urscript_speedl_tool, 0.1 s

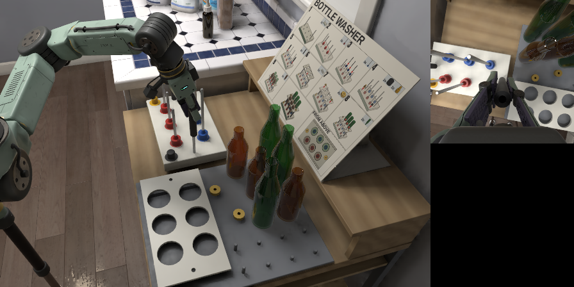R -54 591 718, 27 95 14, 45 0 -89, 18. Base. Camera 1582, 0 70 71, 100 -1 0

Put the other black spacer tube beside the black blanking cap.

speedl(in_tool([-0.043, -0.001, 0.143, 0.00, 0.00, 0.00]), a=5)
rq_move(236)
set_base([0.000, 0.000, 0.00])
